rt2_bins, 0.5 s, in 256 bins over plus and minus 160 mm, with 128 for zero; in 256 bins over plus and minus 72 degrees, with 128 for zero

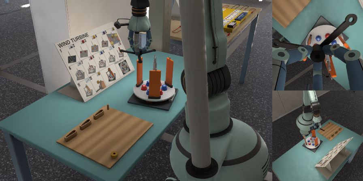R 304 -162 269, 1 1 -100, 28 -96 -1, 21, tips 0 -19 146, 16 9 146, -16 9 146. Base. Camera -242 794 713, 44 -75 -50, -86 -50 0

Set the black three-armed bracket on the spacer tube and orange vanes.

0 106 70 124 128 128 117 243 128 128 128 128 128 128 128 128 128 128 128 128
